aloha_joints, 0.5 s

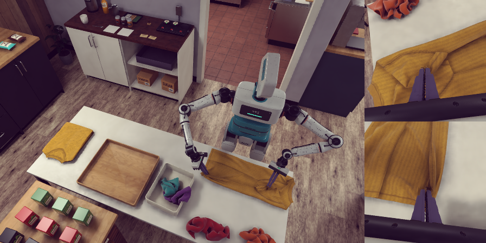R joints 70 54 -91 86 107 -58 -70, 486 -215 35, 1 48 -88, 100 2 2, 4. L joints 70 71 -110 132 17 -50 75, 425 237 47, 59 -16 -79, -27 -96 0, 3. Torso joints 400. Base. Camera 1392 -44 1721, -59 -23 -77, -36 93 -1
[1.227, 1.236, -1.922, 2.303, 0.297, -0.875, 1.314, 0.03, 1.221, 0.941, -1.584, 1.495, 1.870, -1.018, -1.222, 0.03, 0.400, 0.000, 0.000, 0.000]

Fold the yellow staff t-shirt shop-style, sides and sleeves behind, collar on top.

[1.208, 1.226, -1.921, 2.323, 0.270, -0.901, 1.337, 0.14, 1.263, 0.934, -1.623, 1.539, 1.797, -1.028, -0.777, 0.15, 0.400, 0.000, 0.000, 0.000]
